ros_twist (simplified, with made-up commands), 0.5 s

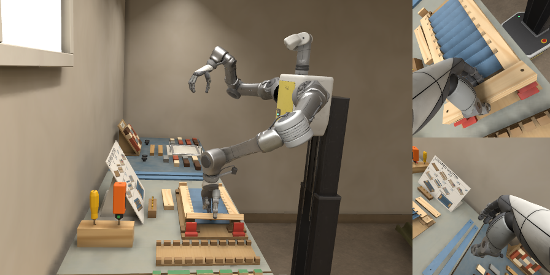R 503 -321 1366, 0 0 -100, 98 21 0, 62, tips 12 12 134, 25 90 136, 6 89 136, -11 90 131. L 502 360 911, -5 47 -88, -3 88 48, 40, tips 14 -20 134, 26 -76 135, 7 -77 135, -11 -47 60. Base. Camera 748 1664 1475, -14 -97 -18, -99 14 6

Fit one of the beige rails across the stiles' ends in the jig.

right_twist: {linear: {x: 0.000, y: 0.000, z: 0.000}, angular: {x: 0.00, y: 0.00, z: 0.00}}
right_gripper: {position: 0.062}
right_thumb: {thumb_x: 0.000, thumb_y: 0.000, thumb_z: 0.000}
right_index: {index_x: 0.000, index_y: 0.000, index_z: 0.000}
right_middle: {middle_x: 0.000, middle_y: 0.000, middle_z: 0.000}
right_ring: {ring_x: 0.000, ring_y: 0.000, ring_z: 0.000}
left_twist: {linear: {x: 0.003, y: -0.003, z: -0.019}, angular: {x: -0.06, y: 0.06, z: 0.02}}
left_gripper: {position: 0.025}
left_thumb: {thumb_x: 0.001, thumb_y: 0.002, thumb_z: 0.000}
left_index: {index_x: 0.000, index_y: 0.000, index_z: 0.000}
left_middle: {middle_x: 0.000, middle_y: 0.000, middle_z: 0.000}
left_ring: {ring_x: 0.000, ring_y: 0.000, ring_z: 0.000}
cmd_vel: {linear: {x: 0.000, y: 0.000}, angular: {z: 0.000}}
